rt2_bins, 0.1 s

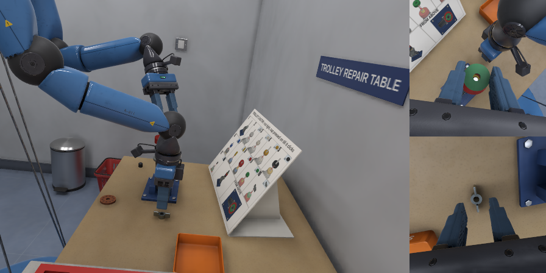R 508 -147 56, -2 2 -100, 23 97 2, 35. L 513 -35 274, 24 -52 -82, -91 -42 0, 37. Base. Camera 421 -837 499, 24 91 -33, 97 -22 12

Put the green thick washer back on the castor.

0 128 127 127 128 128 130 161 128 128 128 128 128 128 255 128 128 128
